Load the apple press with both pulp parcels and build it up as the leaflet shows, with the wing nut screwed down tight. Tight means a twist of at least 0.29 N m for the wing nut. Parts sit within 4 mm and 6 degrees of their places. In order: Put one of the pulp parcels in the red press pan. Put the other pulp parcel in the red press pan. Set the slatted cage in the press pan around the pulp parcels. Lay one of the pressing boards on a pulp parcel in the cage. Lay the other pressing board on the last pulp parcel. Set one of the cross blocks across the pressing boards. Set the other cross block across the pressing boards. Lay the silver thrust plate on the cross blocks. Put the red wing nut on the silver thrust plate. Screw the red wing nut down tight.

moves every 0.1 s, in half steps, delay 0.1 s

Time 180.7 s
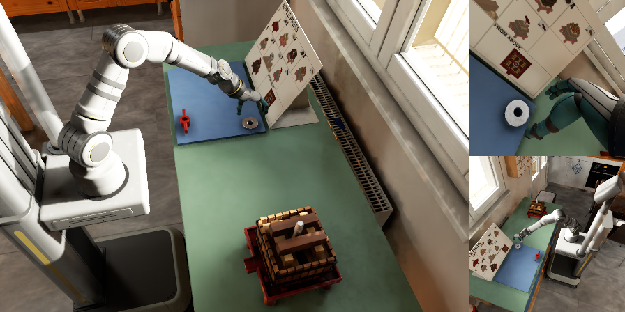C550 R516722481502600499600498509071t513498605i518581605m503581606e435628440

R501544516500486502500
R500526506
R500512502500496500500
R500502498
hold
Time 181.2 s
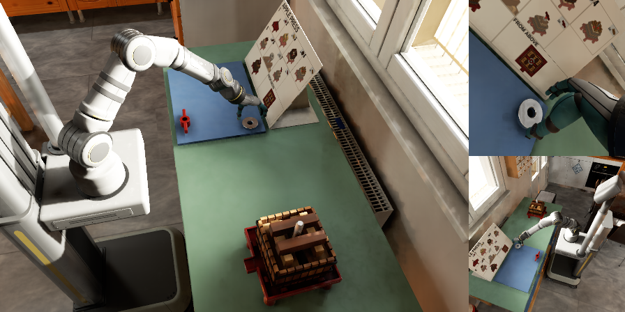C550 R516729484501600498599499517071t513498605i518581605m503581606e438633443

hold
hold
hold
R502498498
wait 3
R500506500
R500512502502500502500
R500518504
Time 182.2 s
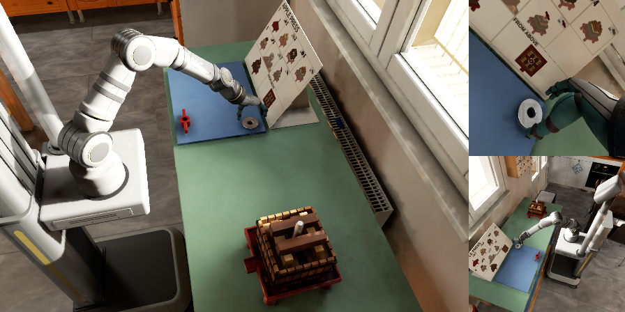C550 R516730485501600498599499517071t513498605i518581605m503581606e438633444

R500520504
R498520502500500502500
R500520500
R500522498
R502522496
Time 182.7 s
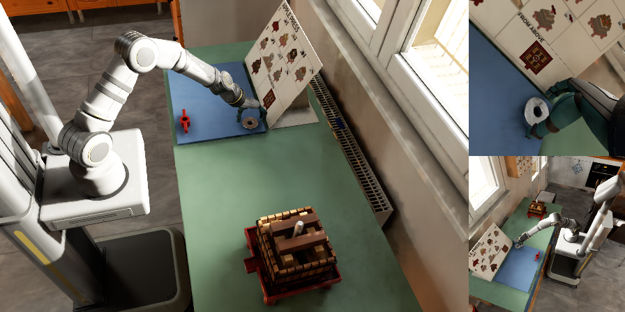C550 R516735485499600499599501517071t513498605i518581605m503581606e440636446

R502518498
R502512498
R502510498
R500508498
hold
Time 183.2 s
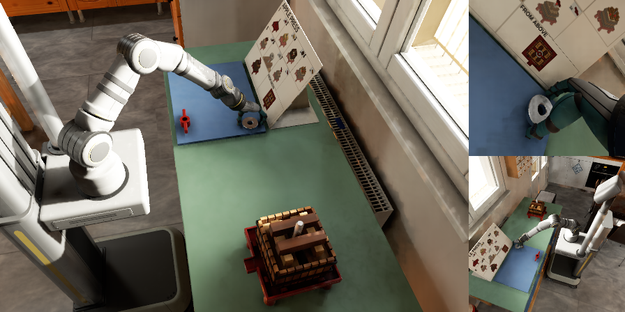C550 R516738485500600499599501517071t513498605i518581605m503581606e440638447

hold
hold
Rt500502500i500496501m500498500
Rt500508500i500490501m500492500
Rt500511500i500488500m500489500
Rt500511500m500490500
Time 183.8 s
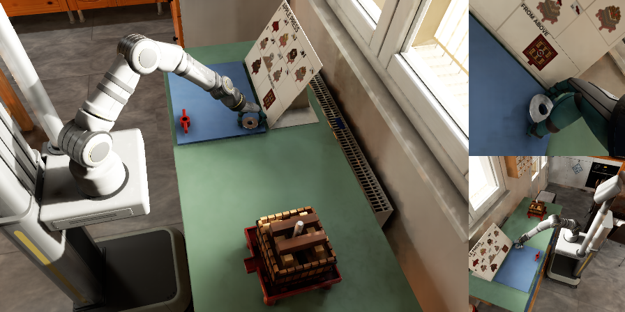C550 R516738485500600499599501517056t513504605i518572606m503574606e440638447

Rt500503500i500501500m500500499
Rt500507500i500498500m500501499
Rt501512500i500494500m500499500
Rm500498500
Rt501513499i500490499m500494499
hold
hold
Rt501513499
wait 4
R500494500
R500490500
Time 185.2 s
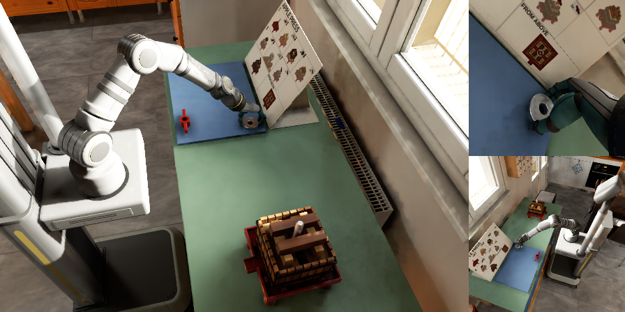C550 R516738485499600499599501517051t513507605i518571605m503571605e440638447

R502484498
R502478498
R500474496
R496472496
R494472496
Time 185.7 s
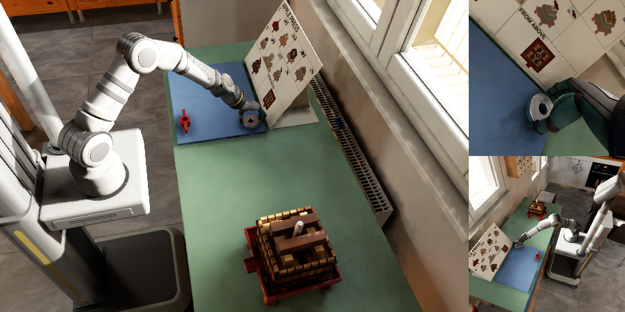C550 R516735485500600499599501517051t513507605i518571605m503571605e440637446

R492470496
R492478496
hold
hold
hold
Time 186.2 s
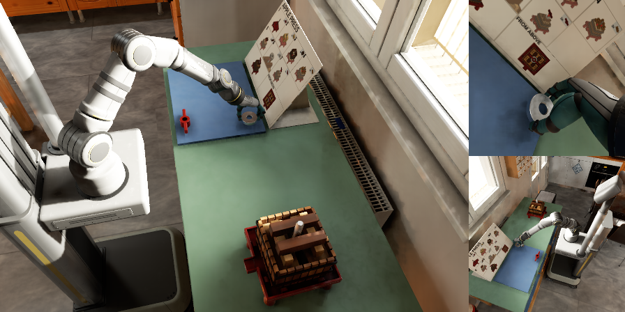C550 R515730484500600499599501517051t513507605i518571605m503571605e438633444

R500488496
R498476494
R497462490500502500500
R495450484
R496438474500502500500
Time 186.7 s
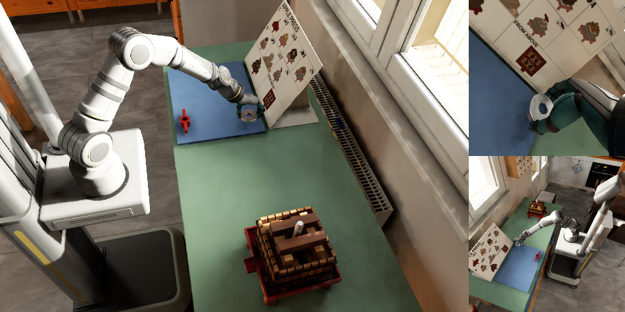C550 R514726484500600499599501516051t513507605i518571605m503571605e437631442

R496430462500502500500
R499428450500504500500
R502430440
R504434436
R506438432500502502500
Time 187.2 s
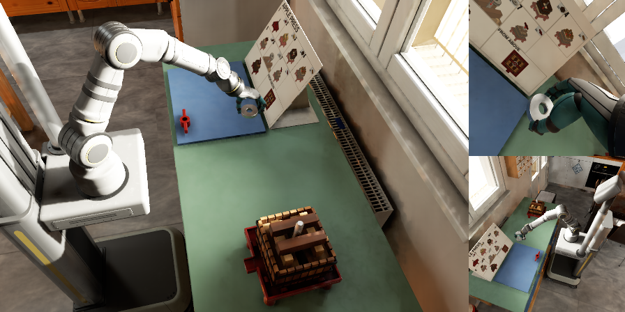C550 R514712474500600499599500514051t513507605i518571605m503571605e434622433

R506442430500504502500
R506446428
R509448424500504500500
R511452422
R513454421500504500500
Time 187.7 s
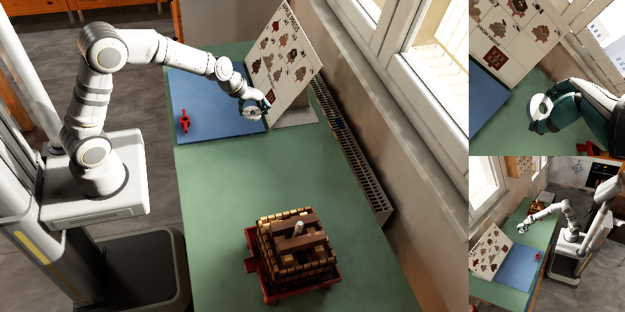C550 R516700459499600499599501512051t513507605i518571605m503571605e429616421

R513458421
R513458421
R511460421500502500500
R513460421500504500500
R513462419
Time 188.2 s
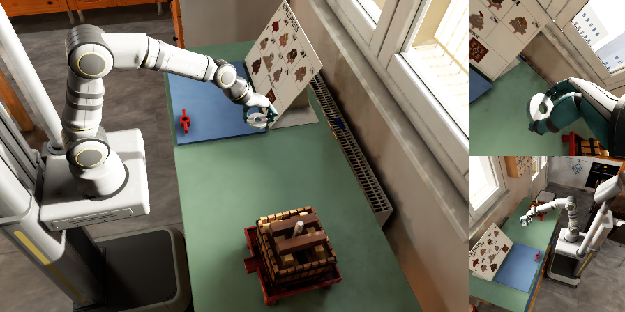C550 R519692442499600499599501510051t513507605i518571605m503571605e425613413

R515466417
R513470415500502500500
R515472417500504500500
R517472417
R517472417498504500500t500513499i499491500m501496500
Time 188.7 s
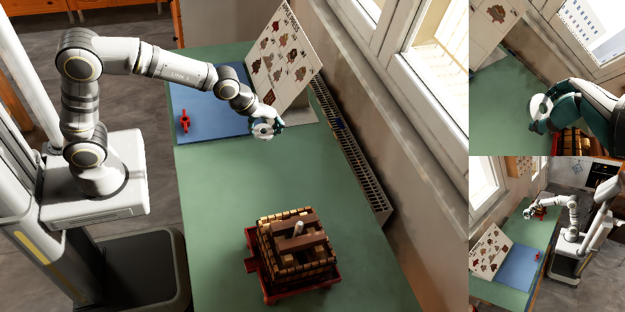C550 R522684423500600499600501508051t513507605i518571605m503571605e422611407

R515474413
R515476413500504500500
R515478413
R517478413500504500500
R517480411
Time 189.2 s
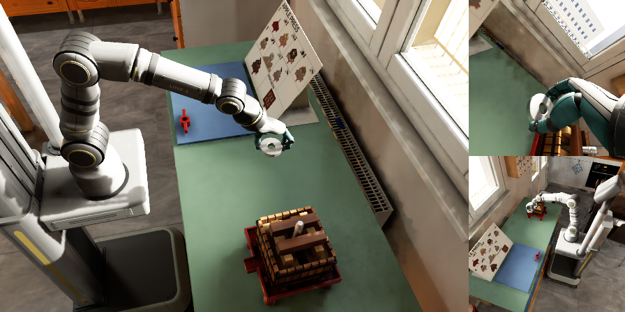C550 R525680406499600499600501506051t513507605i518571606m504571605e423612405

R517482411
R519486413500504500500
R521488413
R523488413500504500500
R521488411
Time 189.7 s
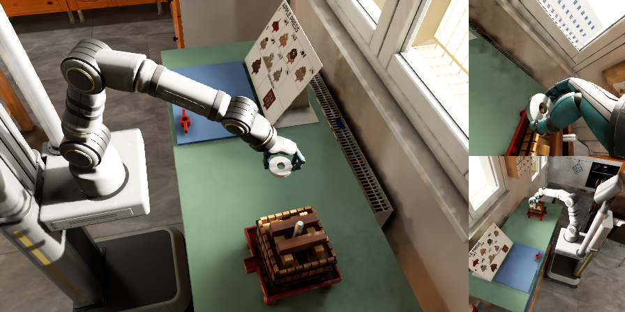C550 R530677387499600499600501503051t513507605i518571606m504571605e428613401

R521490411
R519494411500504500500
R519496411
R521502413
R521506415498504498500
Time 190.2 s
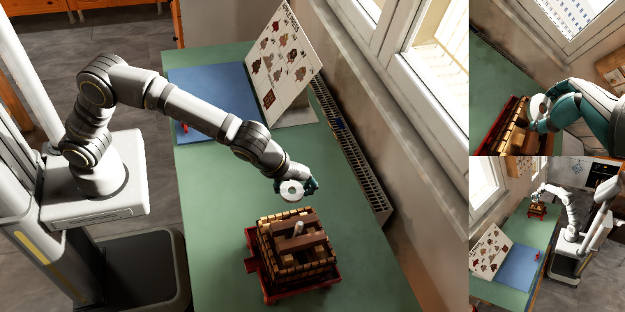C550 R535675366499600499600501501051t513507605i518571606m504571605e438618394

R520514427
R518518439
R512522459500502500500
R507522476
R503516490
